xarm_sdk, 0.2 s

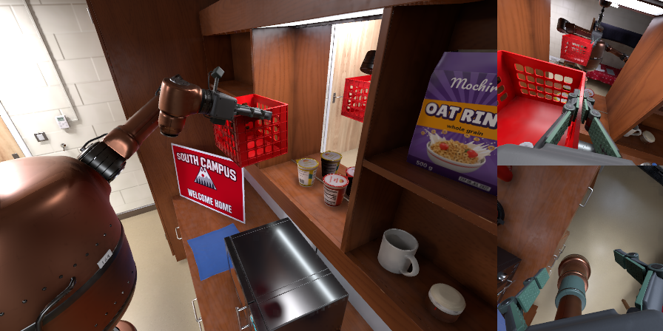R 574 -248 1165, 0 0 -100, 0 -100 0, 138. L 475 496 1676, 61 71 -36, 76 -65 0, 5. Camera 694 -161 1885, -35 80 -49, 93 36 -7
right.set_servo_cartesian([574.5, -248.5, 1165.2, 180.0, 0.1, 0.0])
right.set_gripper_position(850)
left.set_servo_cartesian([475.4, 495.8, 1675.6, -179.5, -68.7, 48.8])
left.set_gripper_position(31)

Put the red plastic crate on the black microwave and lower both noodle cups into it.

right.set_servo_cartesian([574.6, -248.5, 1165.6, 180.0, 0.1, 0.0])
left.set_servo_cartesian([515.0, 455.2, 1629.3, -178.2, -68.2, 45.1])
left.set_gripper_position(0)
